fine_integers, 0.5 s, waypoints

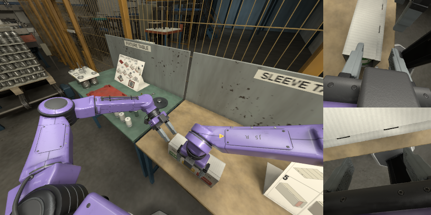R 359 -4 979, 2 0 -100, -31 -95 -1, 94. L 454 118 1000, -29 -77 -57, -95 31 6, 50. Base. Camera 131 33 1480, 70 29 -66, 38 -92 0
35853,-411,97882,-30990,4939,-296,9400,45438,11787,99986,13554,-17973,6325,5036,0,0,0

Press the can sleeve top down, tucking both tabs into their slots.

32490,-3400,104122,-31017,4940,-278,9400,47037,17219,104755,13563,-17974,6330,9400,0,1,3
